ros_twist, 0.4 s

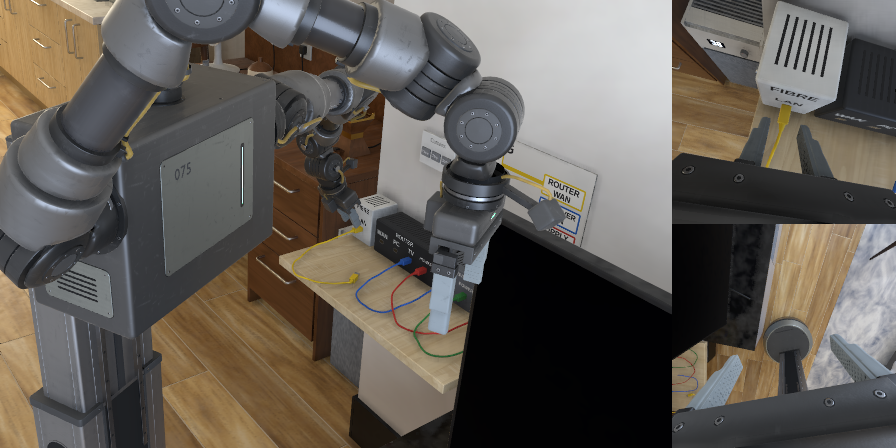R 521 -76 1331, 0 0 -100, 0 -100 0, 110. L -26 851 878, 21 46 -87, 91 -42 0, 35. Base. Camera 700 -788 1781, -38 81 -46, 89 45 6

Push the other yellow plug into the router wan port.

right_twist: {linear: {x: 0.000, y: 0.000, z: 0.000}, angular: {x: 0.00, y: 0.00, z: 0.00}}
right_gripper: {position: 0.110}
left_twist: {linear: {x: 0.047, y: -0.112, z: 0.014}, angular: {x: 0.01, y: 0.00, z: 0.28}}
left_gripper: {position: 0.032}
cmd_vel: {linear: {x: 0.000, y: 0.000}, angular: {z: 0.000}}
